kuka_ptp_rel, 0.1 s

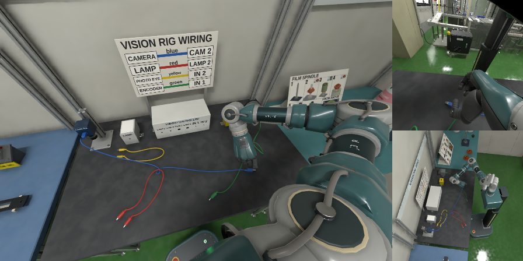R joints 67 79 -90 111 -79 109 75, 259 -384 105, -24 -41 -88, -86 51 -1, 14, tips 18 27 106, 17 67 107, 6 44 74, -10 40 66, -21 39 59. Torso joints 766. Base. Camera 120 -42 633, 57 -30 -77, -47 -88 0

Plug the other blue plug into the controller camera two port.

PTP_REL {A1 -0.02, A2 0.03, A3 -0.06, A4 0.30, A5 -0.35, A6 0.24, A7 0.34}
